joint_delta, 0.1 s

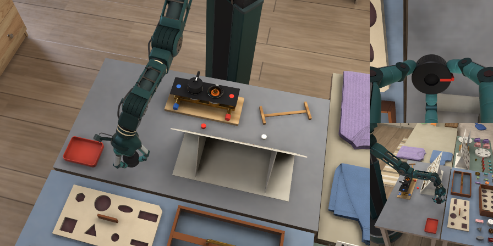R joints -32 50 45 -13 -57 -159, 612 307 111, 0 0 -100, -97 -25 0, 49, tips 0 -33 152, 29 17 152, -28 16 151. Torso joints 736. Base. Camera 807 928 1321, -30 -43 -85, -79 61 -3

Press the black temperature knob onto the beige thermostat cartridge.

R500501491499507502485t500519493i477486489m522488490 T523 B500500500
